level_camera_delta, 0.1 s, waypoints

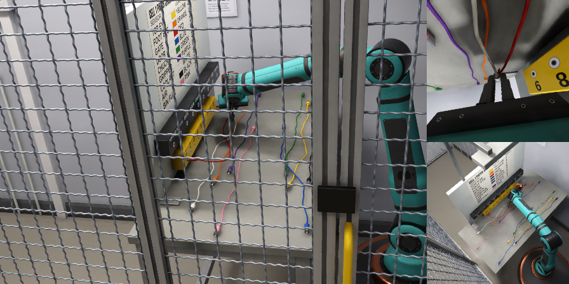R -2 838 1871, -4 68 73, -100 0 -6, 13. Camera 901, -4 47 88, 100 9 0

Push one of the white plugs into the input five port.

R491484455500466500487
